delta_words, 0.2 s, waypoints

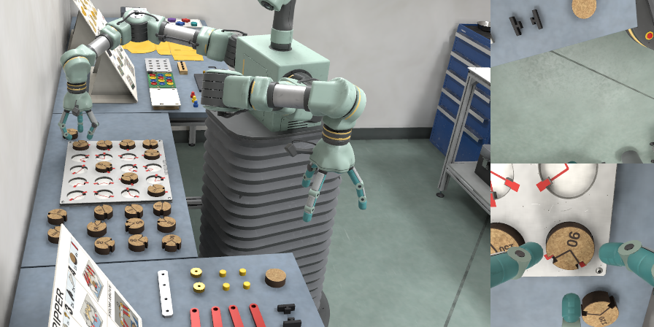R -477 872 1758, 0 100 0, -94 0 33, 54, tips 0 -37 146, 30 17 146, -30 16 146. L 231 672 1110, 0 100 0, -44 0 90, 142, tips 0 82 147, 71 -41 147, -71 -41 147. Base. Camera 932, 4 47 88, 100 -8 0

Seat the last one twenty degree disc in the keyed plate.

R left 27 up 11 away 40 cw 3 open 4t500499500i502501500m498501500 L right 0 tipaway 0 B500500500
